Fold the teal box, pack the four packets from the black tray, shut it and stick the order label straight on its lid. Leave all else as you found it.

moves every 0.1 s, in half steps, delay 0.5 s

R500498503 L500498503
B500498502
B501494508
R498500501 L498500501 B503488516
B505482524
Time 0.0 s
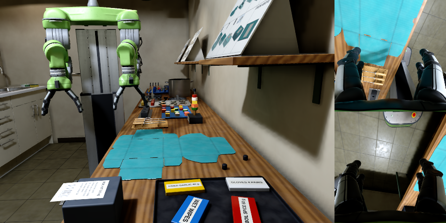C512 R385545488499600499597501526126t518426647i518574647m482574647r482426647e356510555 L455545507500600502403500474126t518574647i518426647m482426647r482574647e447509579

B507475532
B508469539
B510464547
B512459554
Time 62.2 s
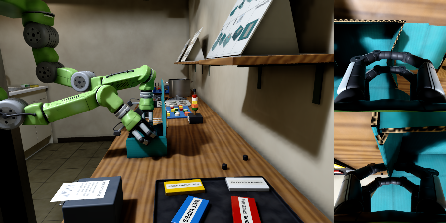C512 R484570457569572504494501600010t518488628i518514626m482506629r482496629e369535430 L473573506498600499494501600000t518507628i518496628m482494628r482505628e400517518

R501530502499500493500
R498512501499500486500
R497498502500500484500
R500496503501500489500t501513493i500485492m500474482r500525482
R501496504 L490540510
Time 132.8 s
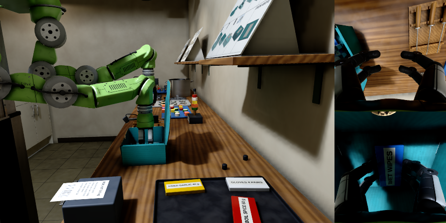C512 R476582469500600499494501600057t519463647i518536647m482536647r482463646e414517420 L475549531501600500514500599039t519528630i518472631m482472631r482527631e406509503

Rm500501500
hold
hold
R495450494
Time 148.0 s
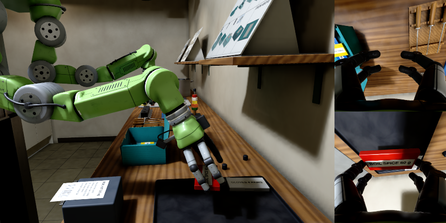C512 R523563380551586489519501598106t518439646i518561646m482555647r482444647e418520390 L475549531501600500514500599039t519528630i518472631m482472631r482527631e406509503

R423492602501490502500t500509502i500486502m500506501r500494501
R446498622501490502500t500507501i500490501m500511500r500489500
R469500637501488502500t500506500i500492501m500510499r500490499
R481498646501488502500t500505500i500493501m500508499r500492499
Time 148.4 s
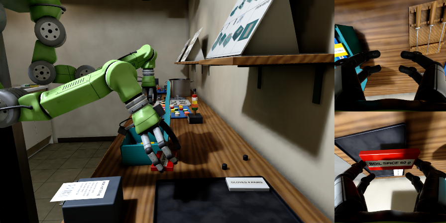C512 R494558398551586492513501599104t518440646i518560646m482541647r482459647e387523394 L475549531501600500514500599039t519528630i518472631m482472631r482527631e406509503

R492498650501488502500i500494501m500506499r500494499
R499498652503488500500t500504501m500505500r500495500
R501500652503488500500i499495501
R502498650503490500500t500503501r500498500
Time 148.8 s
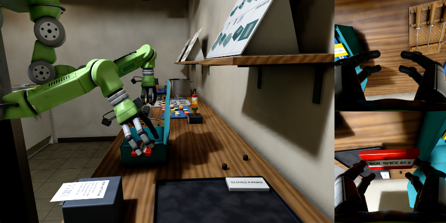C512 R482557418551586494508502600105t518439647i518561646m482547648r482452648e379522393 L475549531501600500514500599039t519528630i518472631m482472631r482527631e406509503

R499496608503492500500t500506501i499491501m500497500r500503500
R497496551t500510501i499485501m500491500r500509500
Rt500516501i499477501m500483500r500517500
Rt500517501i499475501m500484500r500516500
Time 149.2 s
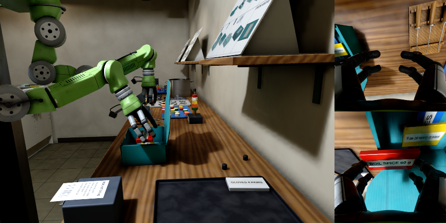C512 R482558453551586499499502600106t518439646i518561646m482555647r482444647e391521403 L475549531501600500514500599039t519528630i518472631m482472631r482527631e406509503

Rt500514501i499480501m500494500r500506500
Rt500510501i499485502m500505501r500495501
R496510501t500506501i499490502m500512500r500488500
R483550501t500505501i499492502m500512500r500488500
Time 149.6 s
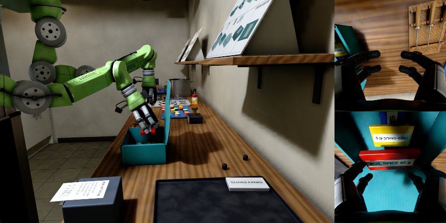C512 R482558467551586500496502600105t518439646i518560646m482550647r482449647e396519410 L475549531501600500514500599039t519528630i518472631m482472631r482527631e406509503

R473582501502498499500t500505501i499493501m500509499r500491499
R476582499t500504501i499494501
R485562497t500503501i500496501m500502500r500498500
R493530498500500500500t500501500i500499500m500498500r500502500
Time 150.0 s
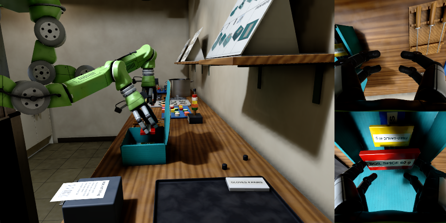C512 R482558467551586501496501600105t518439646i518561646m482543648r482456648e396519410 L475549531501600500514500599039t519528630i518472631m482472631r482527631e406509503

Rt500499500i500501500
R499500498i500501500m500499500r500501500
Rt500498499i500502500m500501500r500499500
Rt500498499i500503500m500503500r500497500
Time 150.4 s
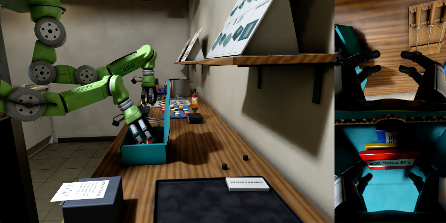C512 R477574468551586502495501600106t518438647i518561646m482553647r482446647e393524407 L475549531501600500514500599039t519528630i518472631m482472631r482527631e406509503

Rt500494499i500506500m500508500r500492500
Rt500498501i500503501m500509500
Rt500501501i500500501r500494500
Rt500504501i500497500m500504499r500497499
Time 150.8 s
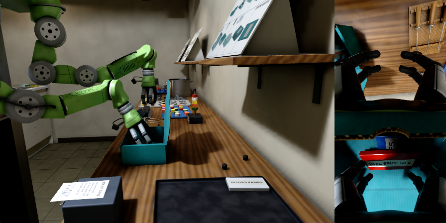C512 R477575468551586502495501600109t518437646i518563646m482552647r482447647e393525407 L475549531501600500514500599039t519528630i518472631m482472631r482527631e406509503

Rt500499500i500500499m500505499r500494499
Rt500495500i500504499m500508499r500492499
Ri500504500
Rm500504500
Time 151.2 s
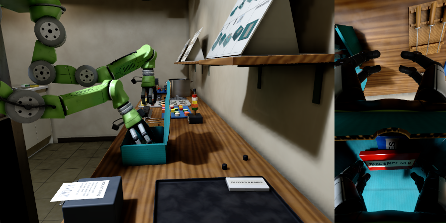C512 R477575467551586502495501600119t518433646i518568647m482560647r482440648e393525407 L475549531501600500514500599039t519528630i518472631m482472631r482527631e406509503

hold
hold
hold
hold
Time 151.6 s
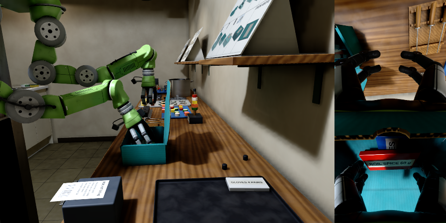C512 R477575467551586502495501600121t518431646i518568646m482567647r482433647e393525407 L475549531501600500514500599039t519528630i518472631m482472631r482527631e406509503

R497454492
R495412484
R491402463
R491424438e483488472
R495454404500504500500e469498458
R500480375e458504447
